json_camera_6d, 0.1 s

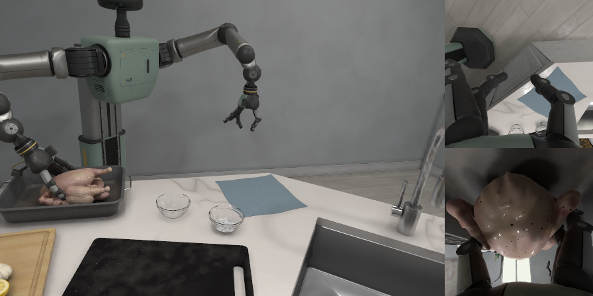R -513 122 1030, 49 75 44, -24 -36 90, 99, tips 0 -63 147, 23 82 144, 0 54 150, -23 79 145. L 107 -97 1405, -7 93 37, 85 25 -47, 40, tips 0 30 145, 23 -99 133, 0 -28 147, -23 -99 133. Camera 593, 7 -93 -37
{"right": {"position": [-0.513, 0.122, 1.030], "rotation": [-0.835, 0.550, -0.004, -0.243, -0.362, 0.900], "gripper": 0.099, "thumb": [0.000, -0.063, 0.147], "index": [0.023, 0.082, 0.144], "middle": [0.000, 0.054, 0.150], "ring": [-0.023, 0.079, 0.145]}, "left": {"position": [0.107, -0.097, 1.405], "rotation": [0.527, -0.283, 0.801, 0.847, 0.253, -0.468], "gripper": 0.040, "thumb": [0.000, 0.030, 0.145], "index": [0.023, -0.099, 0.133], "middle": [0.000, -0.028, 0.147], "ring": [-0.023, -0.099, 0.133]}}

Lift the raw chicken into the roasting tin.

{"right": {"position": [-0.514, 0.127, 1.031], "rotation": [-0.830, 0.557, -0.001, -0.242, -0.359, 0.901], "gripper": 0.084, "thumb": [0.000, -0.031, 0.148], "index": [0.023, 0.079, 0.145], "middle": [0.000, 0.008, 0.144], "ring": [-0.023, 0.077, 0.145]}, "left": {"position": [0.107, -0.097, 1.405], "rotation": [0.528, -0.282, 0.801, 0.846, 0.252, -0.469], "gripper": 0.040, "thumb": [0.000, 0.029, 0.145], "index": [0.023, -0.103, 0.128], "middle": [0.000, -0.028, 0.147], "ring": [-0.023, -0.103, 0.128]}}
